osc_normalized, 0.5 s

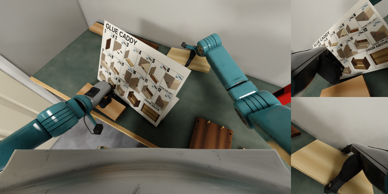R 645 -250 856, 9 17 -98, 88 -47 0, 96, tips 15 -19 119, 21 114 119, 4 114 120. L 362 131 933, 28 -19 -94, -89 30 -33, 0, tips 21 -44 80, 18 -48 124, 6 -43 75. Base. Head 0 62. Camera 119 0 1384, 47 0 -88, 0 -100 0

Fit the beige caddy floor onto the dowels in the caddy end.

[-0.232, -0.067, 0.354, -0.117, 0.054, 0.010, -1.00, 0.004, -0.007, -0.005, 0.000, -0.008, 0.001, 0.004, -0.006, -0.003, 0.000, 0.000, 0.000, 0.000, 0.000, 0.000, 1.00, 0.000, 0.000, 0.000, 0.000, 0.000, 0.000, 0.000, 0.000, 0.000, 0.000, 0.000, 0.000, 0.000, 0.000]
